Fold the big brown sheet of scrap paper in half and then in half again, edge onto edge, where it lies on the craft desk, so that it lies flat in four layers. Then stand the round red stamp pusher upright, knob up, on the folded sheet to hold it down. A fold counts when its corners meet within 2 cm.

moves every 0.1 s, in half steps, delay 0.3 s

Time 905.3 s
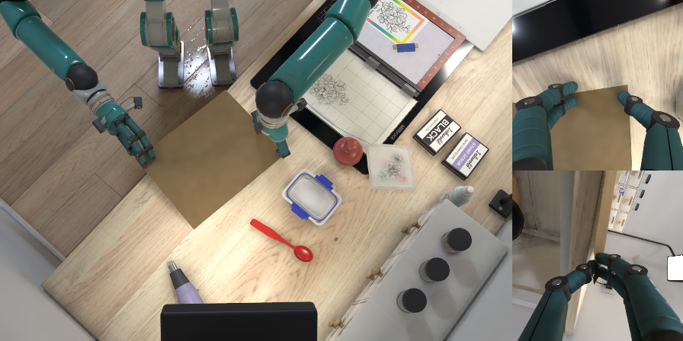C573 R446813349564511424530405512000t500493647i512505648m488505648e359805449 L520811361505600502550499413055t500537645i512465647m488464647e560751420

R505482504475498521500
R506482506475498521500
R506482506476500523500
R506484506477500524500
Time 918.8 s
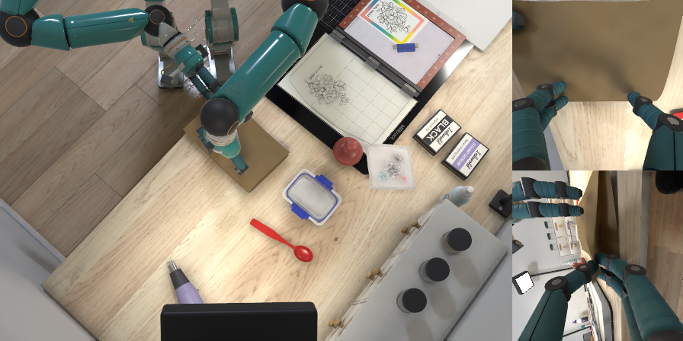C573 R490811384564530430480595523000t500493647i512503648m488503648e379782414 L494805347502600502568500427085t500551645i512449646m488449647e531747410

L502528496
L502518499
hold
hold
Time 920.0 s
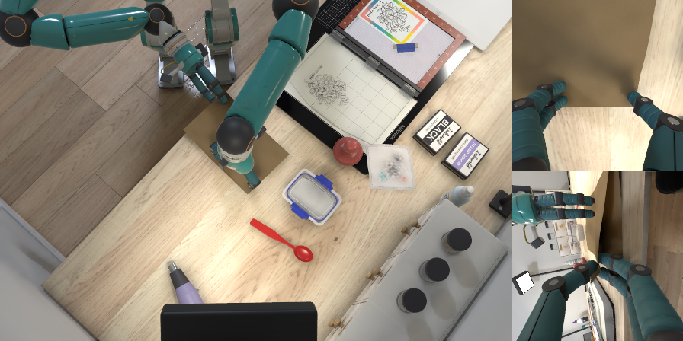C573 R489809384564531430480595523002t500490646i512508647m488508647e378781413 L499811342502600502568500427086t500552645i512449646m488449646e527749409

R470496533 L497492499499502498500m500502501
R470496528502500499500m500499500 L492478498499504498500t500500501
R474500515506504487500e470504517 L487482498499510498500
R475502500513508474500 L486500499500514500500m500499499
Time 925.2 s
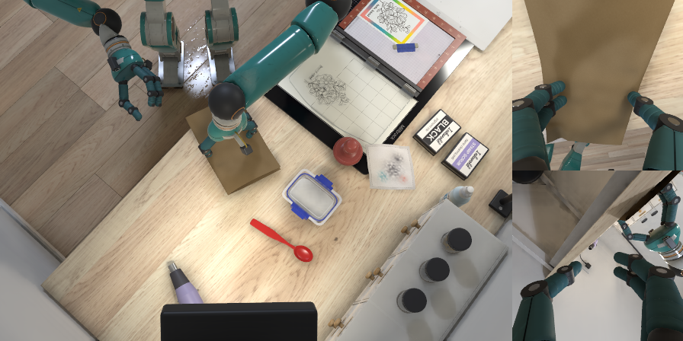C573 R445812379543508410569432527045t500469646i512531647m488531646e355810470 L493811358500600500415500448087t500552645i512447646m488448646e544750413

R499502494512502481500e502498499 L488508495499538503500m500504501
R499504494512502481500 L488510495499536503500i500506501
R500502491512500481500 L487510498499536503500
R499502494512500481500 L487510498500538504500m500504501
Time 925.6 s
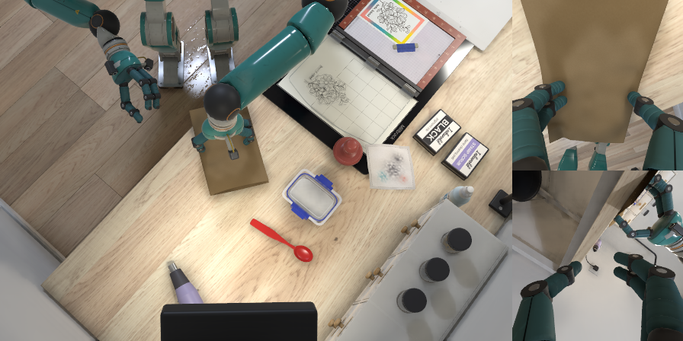C573 R444813378544511411558421519045t500469646i512531647m488531646e356811470 L491811357499600500404499474087t500552645i512447646m488448646e542750413

R499500494512502481500 L486508496500538504500i500506502
R499502494512502481500 L486510496500538504500
R498502492512500481500 L487510498500538504500i500506501
R498504492512500481500 L487510498500538504500
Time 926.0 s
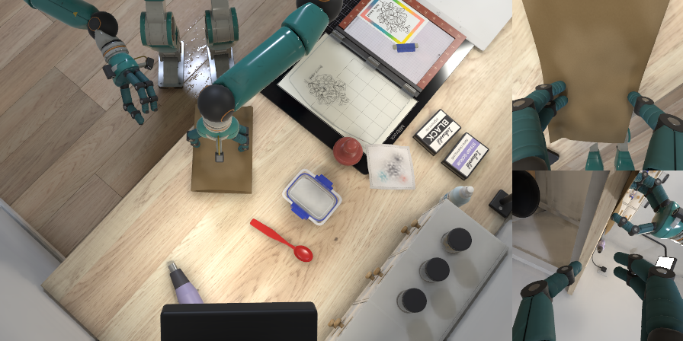C573 R444814376545513411546412510045t500469646i512531647m488531646e356811470 L489811357500600500400500501086t500552645i512448646m488449647e539750412

R498502492512502481500 L486510496500538504500
R499502494512502481500 L486510496502538503500m500502500
R499502494512500481500 L485510497502536503500
R498504492512500481500 L486510499502536503500m500501500
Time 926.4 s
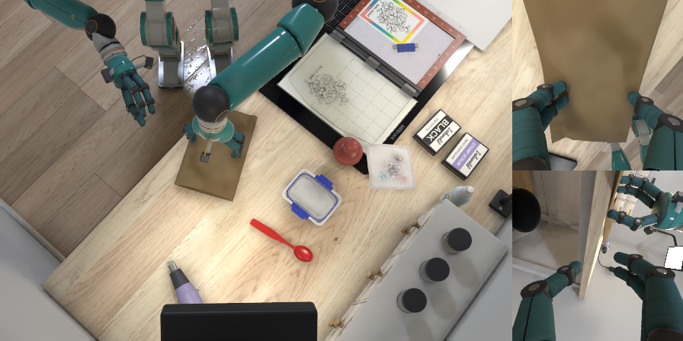C573 R443814375546515412532405501045t500469646i512531647m488531646e357812471 L486811356500600500404500528085t500552645i512449647m488451647e537749411

R498504492512502481500 L487510498502538503500
R499502494512502481500 L487510498503538505500m500499500
R500502491512500484500 L486510499503538505500
R507506480507500489500 L486510499502538503500
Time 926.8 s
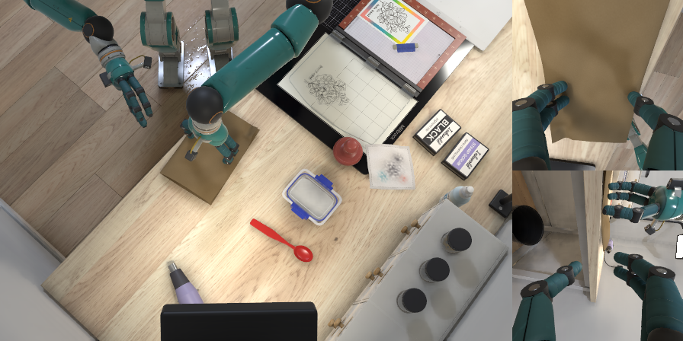C573 R443815374547516413518402492045t500469646i512531647m488531646e358812471 L483811356500600500415500553084t500552645i512450647m488451647e534749411

R515508469 L486510499504536502500
R518510467 L488510500504530502500m500499500
R520510466 L491510500504522502500i500504500
R518508467 L494510501504514502500i500503500m500498500
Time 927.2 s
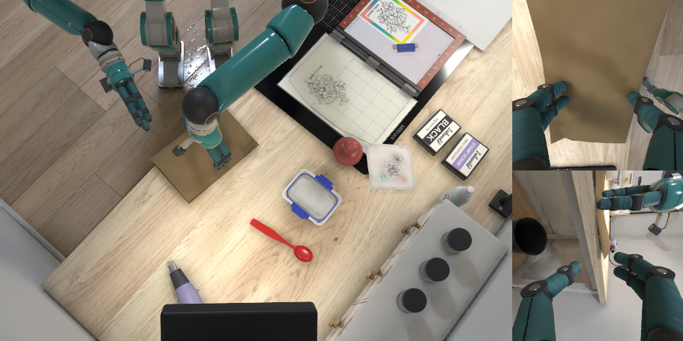C573 R444815370548517414508401485045t500469646i512531647m488531646e359813470 L481811355500600500433500574084t500552645i512450647m488451647e532749410

R516504468e514498464
R516502468
R515502469 Li500503501
R515500471 Lm500498501
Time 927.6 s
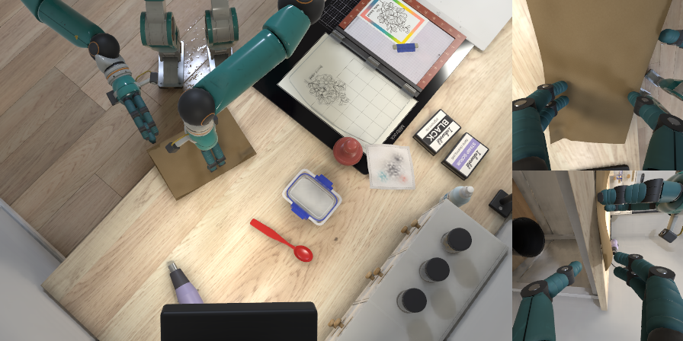C573 R448817363548517414508401485045t500469646i512531647m488531646e364814464 L480811355500600500443500582084t500552645i512450646m488451646e530749410

R515500473
R509502483
R503502494
Lm500497500
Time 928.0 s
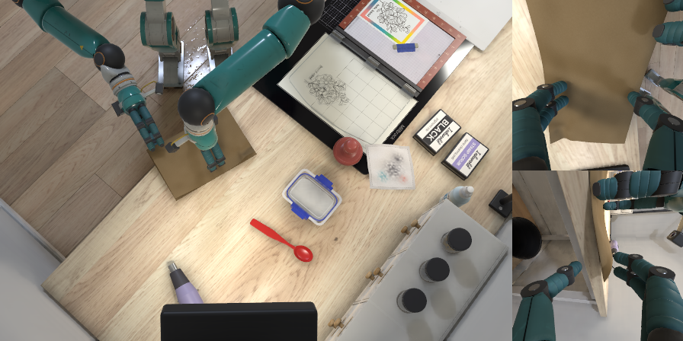C573 R452817357548517414508401485045t500469646i512531647m488531646e368813457 L480811355500600500443500582085t500552645i512450647m488450647e530749410

hold
Rt500505500i500496500m500496500 Li500503500
Rt500506500i500495500m500495500
Rt500506500i500495500m500495500 Li500502500
Rt500506500i500495500m500495500 Lm500497500
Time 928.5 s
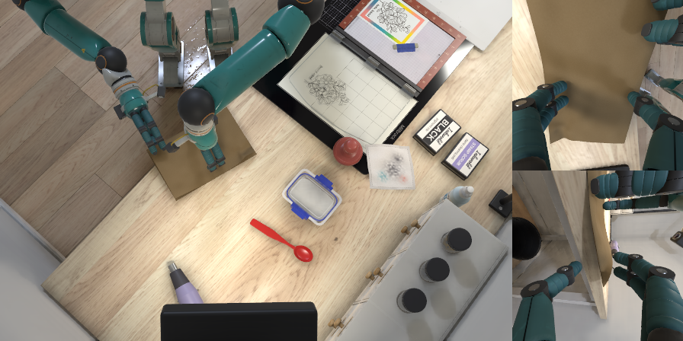C573 R453817355548517414508401485044t500469646i512530647m488530646e369813455 L480811355500600500443500582085t500552645i512450647m488450647e530749410

Rt500506500i500495500m500495500 Li500502501
Rt500506500i500495500m500495500 Lm500497500
Rt500506500i500495500m500495500
Rt500506500i500495500m500495500 Lm500497500
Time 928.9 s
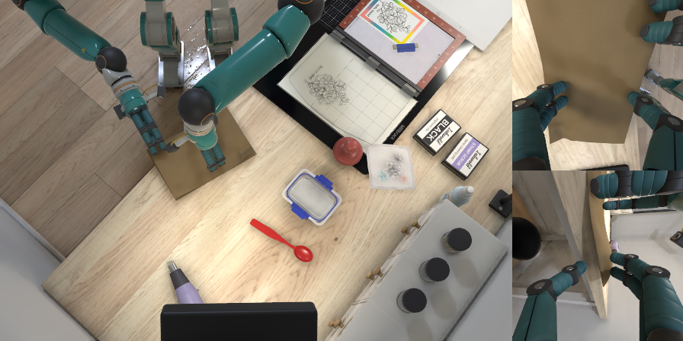C573 R453817355548517414508401485030t500477646i512524647m488524646e369813455 L480811355500600500443500582085t500552645i512450646m488450647e530749410

Rt500506500i500495500m500495500
Rt500506500i500495500m500495500
Rt500506500i500495500m500495500
Rt500506500i500495500m500495500
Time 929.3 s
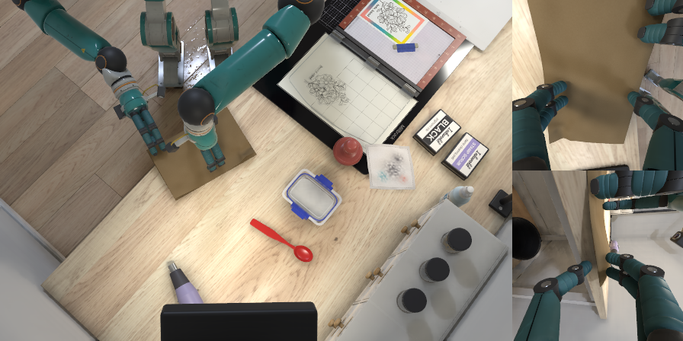C573 R453817355548517414508401485017t500484646i512518647m488518646e369813455 L479811355500600500443500582085t500552645i512449647m488450647e530749410

Rt500506500i500495500m500495500
Rt500506500i500495500m500495500
Rt500506500i500494500m500495500
Ri500494500m500495500
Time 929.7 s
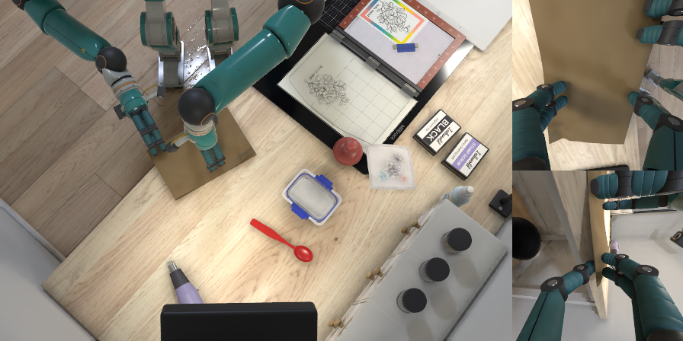C573 R453817355548517414508401485004t500492646i512513647m488513647e369813455 L479811355500600500443500582085t500552645i512449647m488449646e530749410

Ri500493499m500494499
Ri500492499m500493499
Ri500492498m500493499
Rt500504498i500496498m500492499
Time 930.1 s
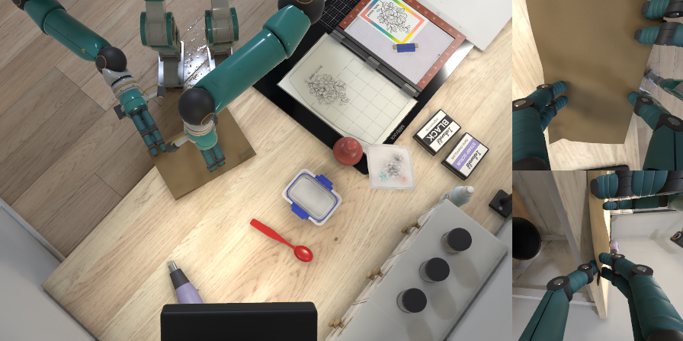C573 R453817355548517414508401485000t500495647i512509648m488509647e369813455 L479811355500600500443500582085t500552645i512449647m488449646e530749410

Rt500506497i500494497m500496498 Li500503500
R501504497t500507497m500496498
Ri500493498
Li500503501
R499502498 Lm500497501
hold
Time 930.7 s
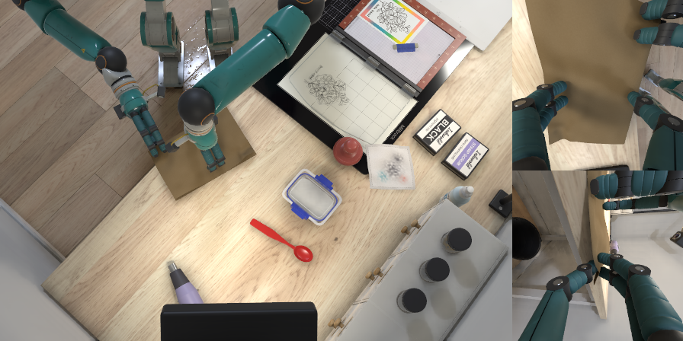C573 R453817355548517414508401485000t500495647i512508648m488507648e369813455 L479811355500600500443500582085t500552645i512449646m488450646e530749410

hold
hold
Li500504500m500497500
R502498496497498506500 L503510501504498502500
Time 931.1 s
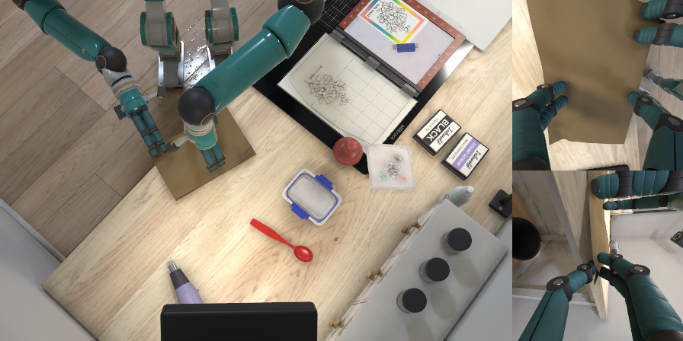C573 R453817355548517414508401485000t500494647i512508649m488507648e369813455 L479811355500600500443500582085t500552645i512449647m488449647e530749410

R505488493490492515500 L505510502501492502500
R510482490486488520500 L509510504500488500500
R511480491484488521500 L512510505503486501500
R516478491482486522500 L512508505505486502500
R519474489480486521500m500496498 L514508504504486500500
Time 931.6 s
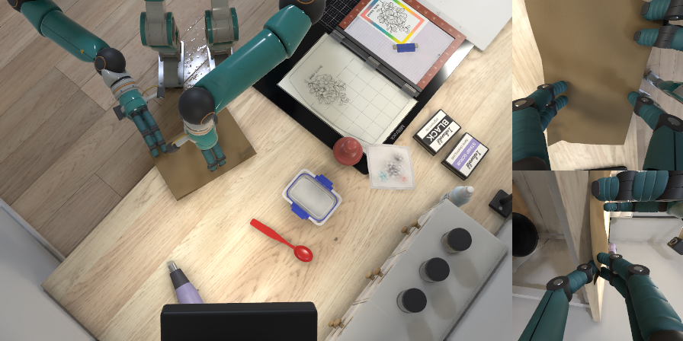C573 R453816354551516415516402490000t500495647i512507648m488507648e368812453 L480811355500600499440501580085t500552645i512450647m488449647e530749410

R514482492482488522500 L514510504503486501500i500502500m500498500
R513482495483486519500 L512508505503486501500
R515482494481486520500 L512508505504486502500i500502501
R516482496481486520500 L512508505504486502500
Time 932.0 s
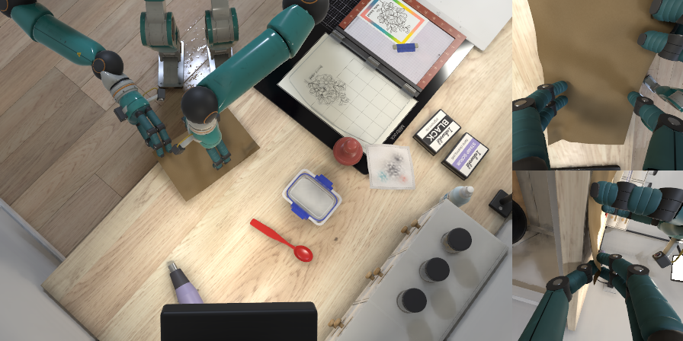C573 R456811353556514418532405506000t500494647i512507648m488507648e364806446 L482811355501600499433501574085t500552645i512450647m488449647e532749410

R517482497480486518500 L512508505503486501500
R517484497480486518500 L512510505503486501500
R514484501479490519500 L512508505497488506500
R513482506477494520500 L512508505486494512500i500502500
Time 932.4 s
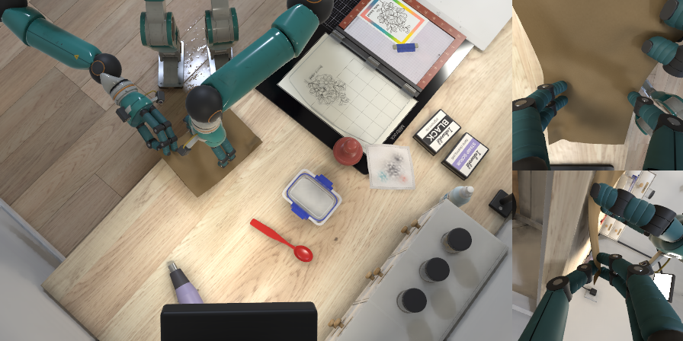C573 R460807352563511423544413523000t500494647i512507648m488507648e361800439 L483811356500600499426501567085t500552645i512450647m488449647e534749411

R513482511476496518500 L510506506478498517500
R511484512476498518500 L506506506476500518500i500500499m500498500
R511486512477498520500 L506504506474502519500i500499499
R511486512477496520500 L505504504474502519500i500498500
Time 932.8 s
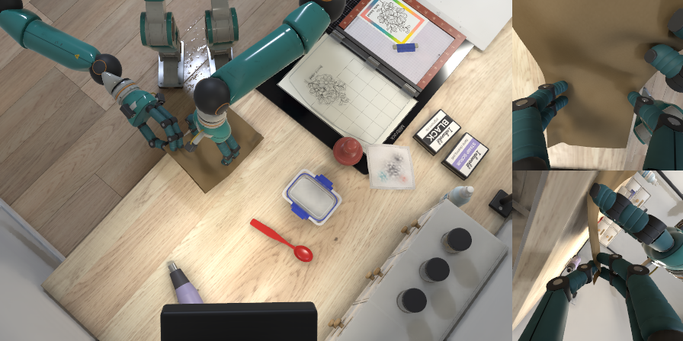C573 R463803353567508426554426540000t500494647i512507648m488507648e360796435 L485811356495599490422502563084t500552645i512451647m488450646e541749412

R511488512476496518500 L504504502474502519500
R514490513476496518500e500490491 L504504502474502519500t500500501
R514490513477498520500 L504504502474504519500t500499501
R512490514477498520500 L504504502474504519500m500500501
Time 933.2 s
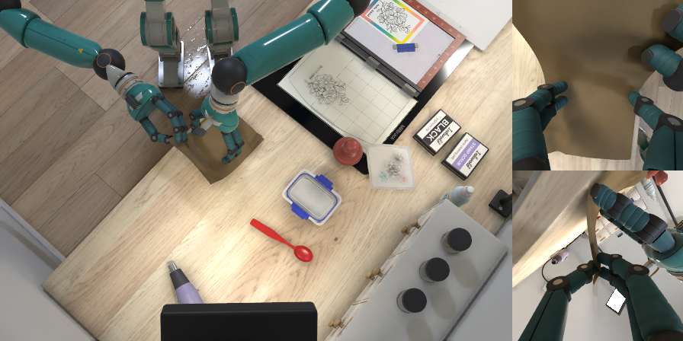C573 R466799356568505427562443554000t500495647i512507648m488507648e360795434 L485811357482594470423505563086t500552645i512450646m488449646e555752418

R513492515477496520500 L504506502474504519500m500501501
R515492514477496520500 L502506503473504518500
R515494514477496520500 L502506503474504519500m500502500
R515494514477496520500 L504506502474504519500t500497500i500502500
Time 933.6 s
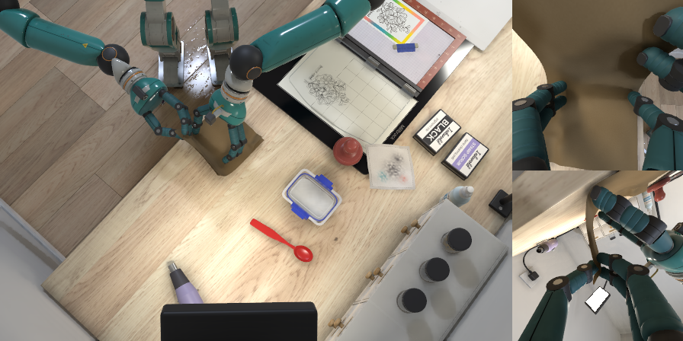C573 R469797359569502428568464564000t500495647i512507648m488507648e360793432 L486811357468582453424506564087t500552646i512449647m488447647e565756425

R516498516478496522500 L503506501480504514500t500494500i500505500m500504500
R516498516476496523500 L503504501490502506500t500490500i500508500m500507500
R516498516476498523500 L502502499t500492500i500506500m500505500
R516500516476500523500 Lt500496500i500503500
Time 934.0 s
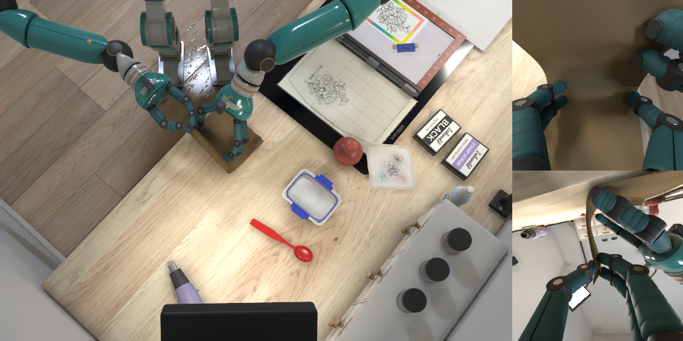C573 R472795362571500430570488571000t500495647i512507648m488507648e360790430 L486811358455567440425508565084t500551646i512450647m488449647e573762433

R517502518476500523500
R517504518476500523500
R516504516476500523500
R516506516476500523500 Li500501500m500502500
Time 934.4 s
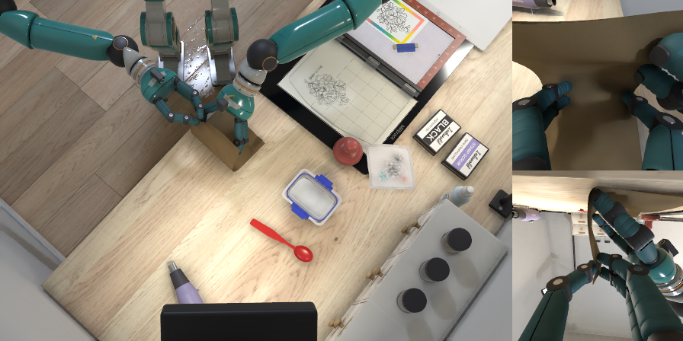C573 R476795366572500431569513571000t500495647i512507649m488507648e361787426 L486811358454564439425509566073t500544646i512456647m488453647e574764435

R512504514483500519500e509488483 L501498502
R507504508492500509500e505490488 L504492502
R507506508494500506500 L514484513
R509510511488502511500 L532474532i500501500m500501500
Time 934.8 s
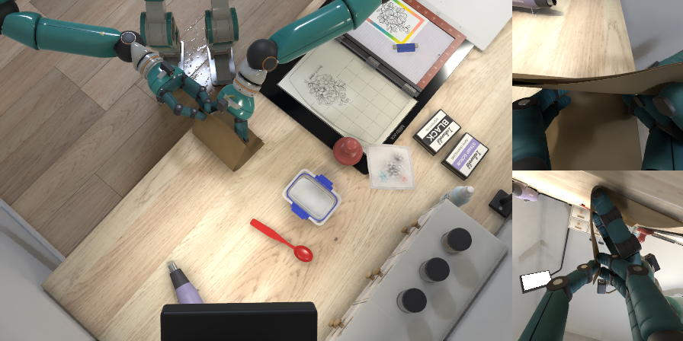C573 R479796370572499431564538567000t500494647i512506648m488507648e364786423 L486811358454564439425509566072t500544646i512457647m488453647e574764435

R512514514482504517500 L546468552
R514516513476506518500 L555466561t500510499i500492500m500495500
R514512513474506519500 L562472564t500512499
R512512514476504518500 L564472565t500507500e554434571
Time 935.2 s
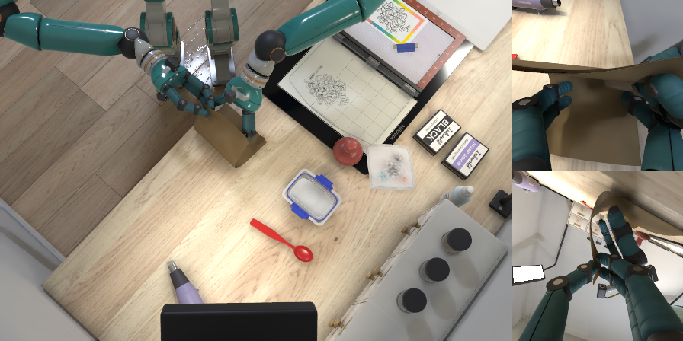C573 R481796372572500430561548562000t500494647i512506649m488507648e365784421 L491807363454564438425510565069t500542646i512458647m488455647e578762438

R512512514476502518500 L557470560t500502500
R511514512477502520500 L546468550
R508510507482502517500 L532476532
R505504504 L514488513
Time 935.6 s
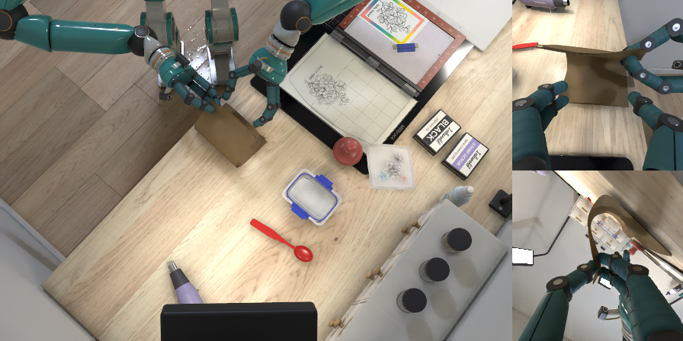C573 R484799375570496428555568549000t500494647i512506649m488507648e369786420 L505800377455564438425509565085t500552645i512450647m488450647e591751452

hold
R500502500500500500500
hold
hold
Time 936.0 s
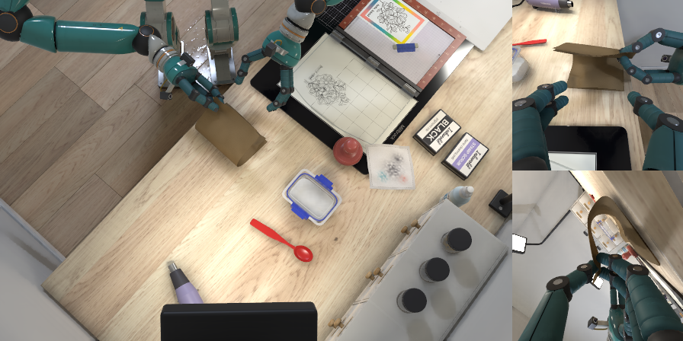C573 R486801376569495428548577541000t500494647i512506649m488507648e372787420 L510796383454564439425509565085t500552645i512450647m488450647e595741462

hold
hold
R500498500
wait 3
R501506502494500515500 L503496498507500496500
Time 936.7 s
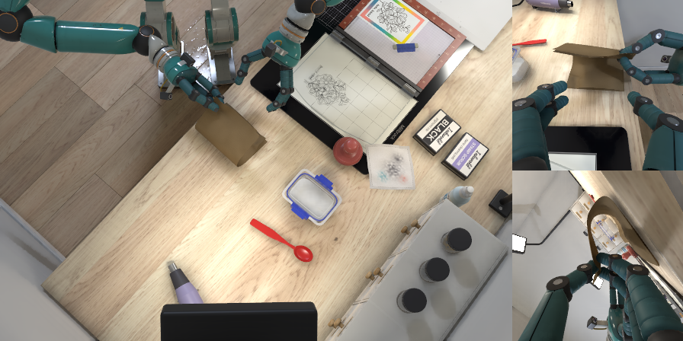C573 R486801376569495428548577541000t500494647i512506649m488507648e372787420 L510796383454565439425509565085t500552645i512450647m488450647e595741462

R505512504491498528500 L505490497514498492500
R505514504488498532500 L504488495516498488500
R505512504488498532500e511466475 L502490496516498488500
R507512505491498533500e514460472 L504490495516498488500
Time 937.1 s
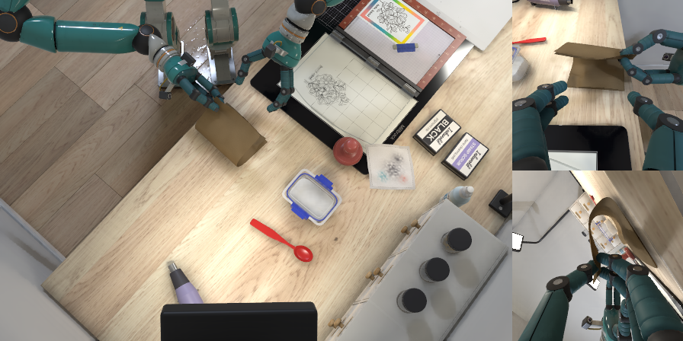C573 R486801377570498428542582539000t500494647i512506649m488507648e372786419 L511795382456567441425508565085t500552645i512450647m488450647e595741461

R507510505494496533500 L505490497516498488500
R506510506494494533500 L505488497516498488500
R506510506496494534500 L504488495516498488500
R505508504496496534500 L502488496516500488500
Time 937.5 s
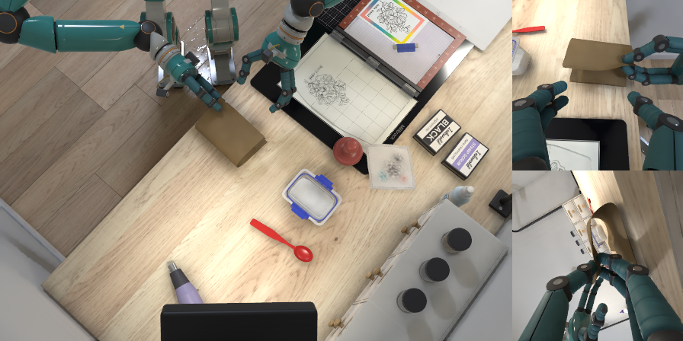C573 R487804378570510430519592533000t500494647i512506649m488507648e374779414 L512793382463578449424507565085t500552645i512450647m488450647e593738456

R504506502494496533500 L504490495516498488500
R504508502495498535500 L504490495516498488500
R504508502495498532500 L502490496515498489500
R503504501497498520500 L502494499
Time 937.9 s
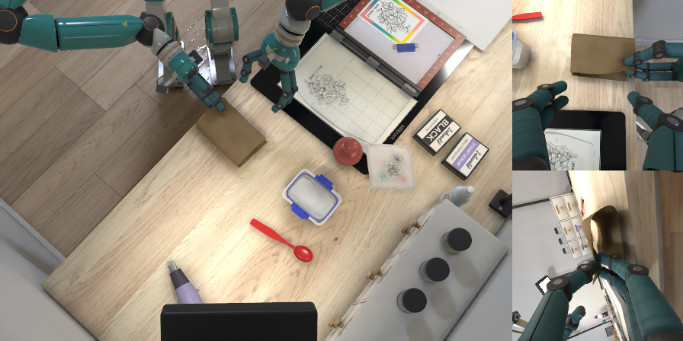C573 R488807379568527432490595528000t500494647i512506649m488507648e378767407 L513791381472588461424505565085t500552645i512450647m488450647e589737449

L500498500503500498500
hold
hold
R500504500 L479498475511498491500
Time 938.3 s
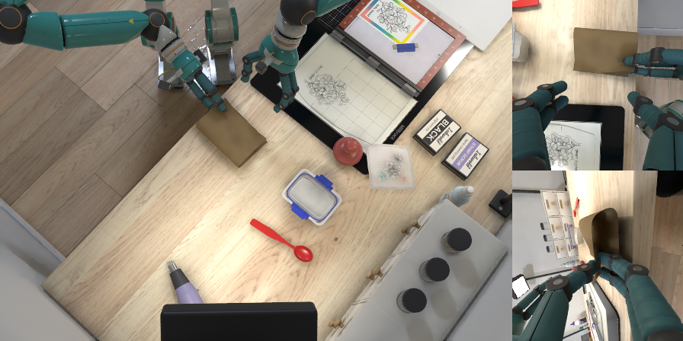C573 R489808379564536432475593526000t500494647i512506649m488507648e382762404 L514789381476591467424504564085t500552645i512450647m488450647e587736446

R501510502 L456498451525496483500
R500512500 L442498443530496481500
R500508500 L442500443528498480500
R501504502 L443508445527498478500
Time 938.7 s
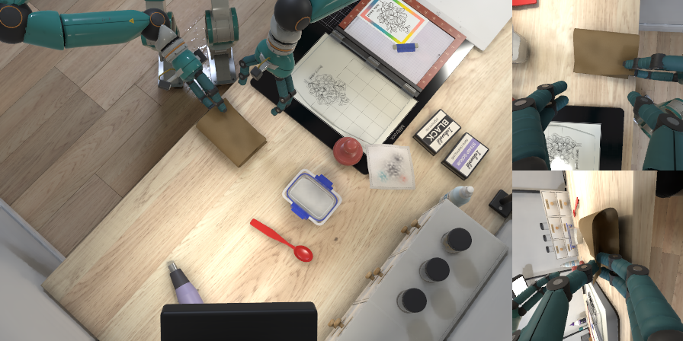C573 R489809379564536432475593526000t500494647i512506649m488507648e382762404 L511789377481594473423503564085t500552645i512450647m488450647e584737441

L444522446526496481500
L454536455519498485500
L464546465513498490500
L476548474
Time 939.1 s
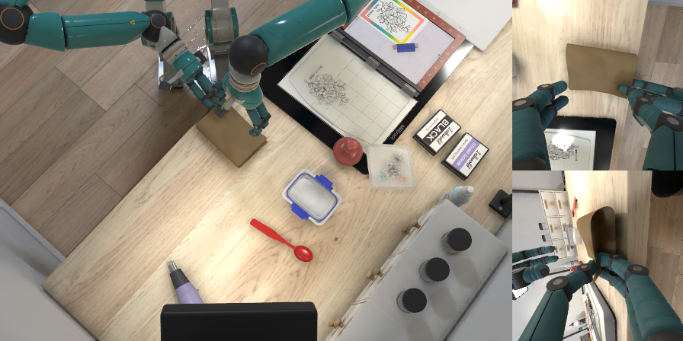C573 R489810379564536432475593526000t500494647i512506649m488506648e382763405 L498791366496600495422500563085t500552645i512450647m488450647e560738420

L486548483499500498500
L491546489
L491540492
L493534492
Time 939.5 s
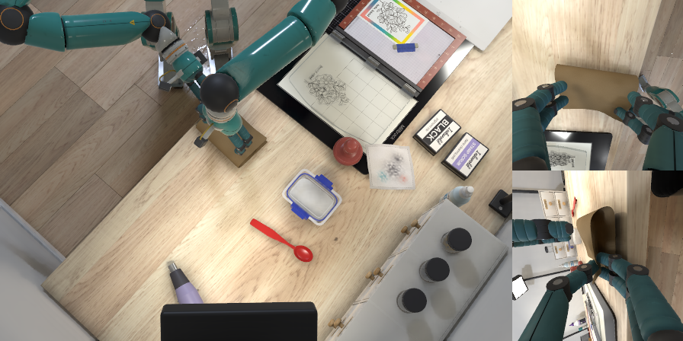C573 R489810379564536432475593526000t500494647i512506649m488506648e382763405 L491800359502600504421499562085t500552645i512450647m488450647e541742412

L494528494
L495524496
L495522496
L498516497
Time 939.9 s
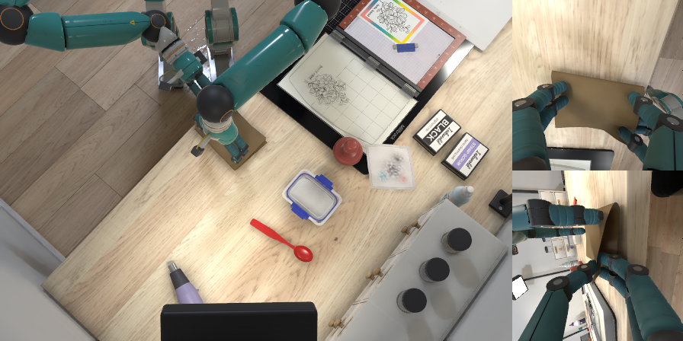C573 R489810379564536432475593526000t500494647i512506649m488506648e382763405 L490809357502600503421500562085t500552645i512450647m488450647e538746411

Lt500499500
hold
hold
R500498500i500494497 Li500499501
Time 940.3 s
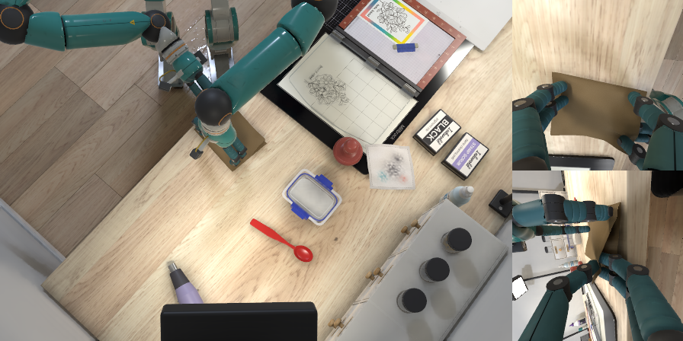C573 R489810379563536432475593526000t500494647i512507649m488506648e382763405 L489811356502600502421501562085t500552645i512450646m488450647e536748411

R500494500t500503498i500498498m500499499 Lm500499500
R501492502t500495498i500504498m500505499
R499490503t500490498i500508498m500508499 Lt500498501
R495492507t500489499m500509500
R486496512i500506499m500506500
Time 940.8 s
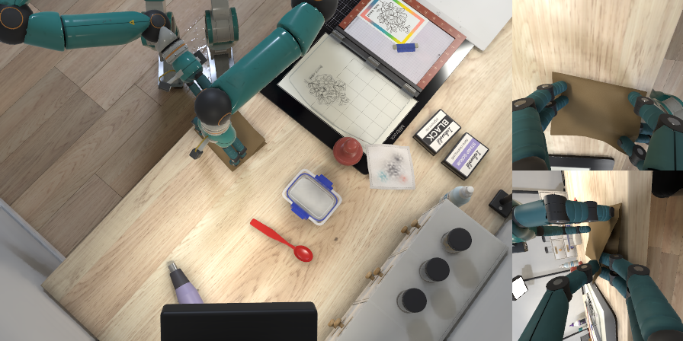C573 R489809379563536432475593526000t500494647i512508649m488507647e382763404 L489811356503600502421501562085t500552645i512450646m488450647e536748411

R478500522t500497500i500502500
R473498529 L502508499i500499501
R471496530e478498506 L504492502
R466496526e473494506 L507474508
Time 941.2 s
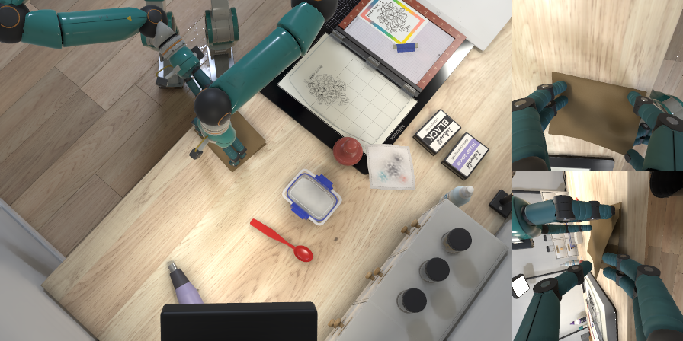C573 R487808382564536432475593526015t500483646i512515646m488515647e381762405 L489811356502600502421501562085t500552646i512450646m488449647e536748411

R453496502e455486514 L514458520501502502500t500499500
R436500476e434474521 L521448534500504500500
R429500464 L534452543502506499500t500501499i500501499m500501500
R430500462 L543466547502508499500e560474521
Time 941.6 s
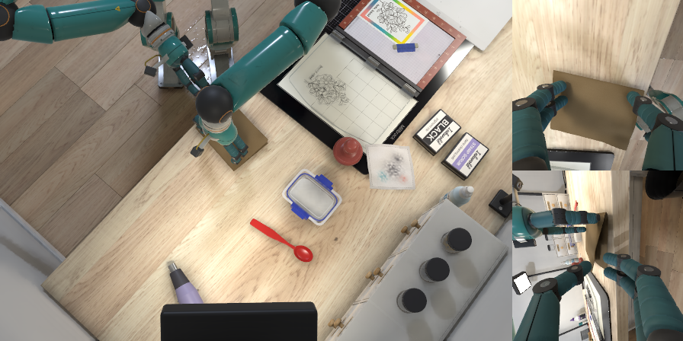C573 R478807387564536432475593526016t500483646i512516647m488516647e372761407 L490806358502600502422500562085t500551646i512448647m488449647e540745411

R432500461 L543488543
R435500463 L535512533501504502500
R460500479 L523534521
R487500494 L513544511
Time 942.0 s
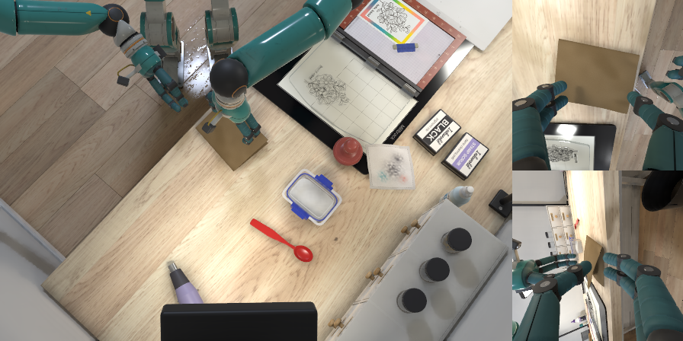C573 R464807379564536432475593526016t500483646i512516647m488516647e360755412 L498798367503600502424501566085t500551645i512450647m488449647e550741415

L508542507
L505534504
L502530503
L501526502
